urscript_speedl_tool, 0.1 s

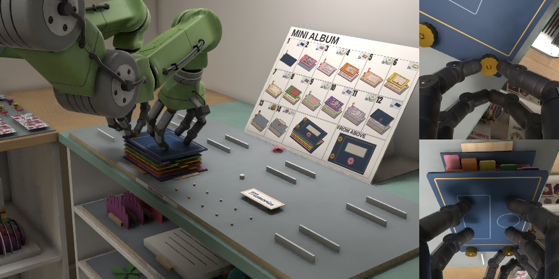R -76 393 1175, -21 93 30, -82 0 -57, 36, tips 18 -26 146, 18 26 147, -18 26 147, -18 -26 147. L -184 399 1255, -6 100 4, -50 0 -87, 14, tips 19 15 146, 18 -15 146, -18 -5 143, -18 5 143. Base. Camera 1277, 0 32 95, 100 -1 0

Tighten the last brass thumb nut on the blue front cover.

speedl(in_tool([0.000, 0.000, 0.000, 0.00, 0.00, 0.00]), a=5) # right
rq_move(179) # right
set_thumb([0.000, 0.000, 0.000]) # right
set_index([0.000, 0.000, 0.000]) # right
set_middle([0.000, 0.000, 0.000]) # right
set_ring([0.000, 0.000, 0.000]) # right
speedl(in_tool([0.000, -0.014, 0.004, 0.06, 0.00, 0.79]), a=5) # left
rq_move(254) # left
set_thumb([0.000, 0.000, 0.000]) # left
set_index([0.000, 0.000, 0.000]) # left
set_middle([0.000, 0.000, 0.000]) # left
set_ring([0.000, 0.000, 0.000]) # left
set_base([0.000, 0.000, 0.00])
